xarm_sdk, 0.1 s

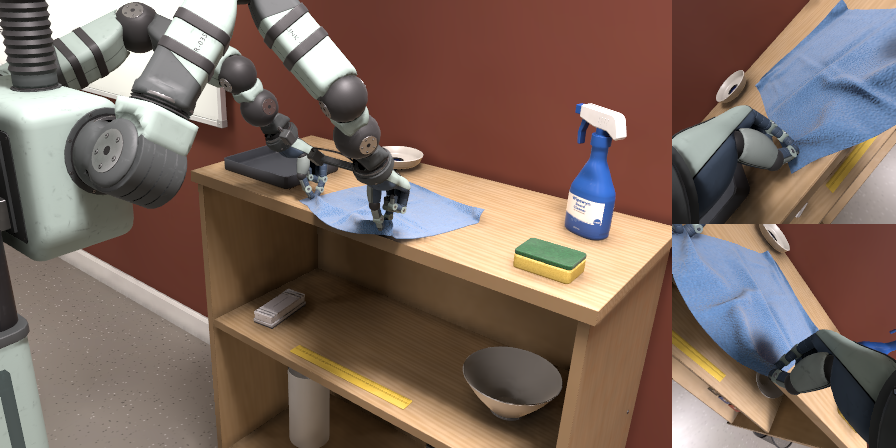R 451 -344 916, -1 1 -100, 100 0 -1, 0, tips 13 33 103, 14 46 104, 6 38 53, -8 36 47. L 514 -123 897, -9 -19 -98, -98 20 5, 0, tips 13 -33 103, 14 -45 104, 6 -38 52, -8 -36 47. Camera -395 -964 1361, 70 60 -39, 65 -76 1
right.set_servo_cartesian([450.9, -343.5, 916.2, -179.6, -0.5, 89.8])
right.set_gripper_position(0)
right.move_thumb(13.1, 33.1, 103.3)
right.move_index(13.8, 45.8, 103.9)
right.move_middle(5.6, 37.6, 53.1)
right.move_ring(-8.4, 36.2, 46.5)
left.set_servo_cartesian([513.6, -123.5, 896.7, 176.8, -11.9, -101.0])
left.set_gripper_position(0)
left.move_thumb(13.2, -33.4, 103.1)
left.move_index(13.9, -45.3, 103.6)
left.move_middle(5.8, -38.1, 52.4)
left.move_ring(-8.4, -35.8, 47.2)

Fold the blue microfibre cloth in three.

right.set_servo_cartesian([451.7, -343.1, 916.1, -179.6, -0.5, 89.8])
right.set_gripper_position(2)
right.move_thumb(14.1, 41.4, 100.5)
right.move_index(15.0, 37.5, 100.7)
right.move_middle(5.6, 37.1, 53.5)
left.set_servo_cartesian([499.7, -118.4, 906.0, 176.8, -11.8, -99.0])
left.set_gripper_position(5)
left.move_thumb(13.3, -41.8, 100.1)
left.move_index(15.0, -37.8, 100.5)
left.move_middle(5.8, -38.1, 52.3)
left.move_ring(-8.3, -35.1, 47.8)
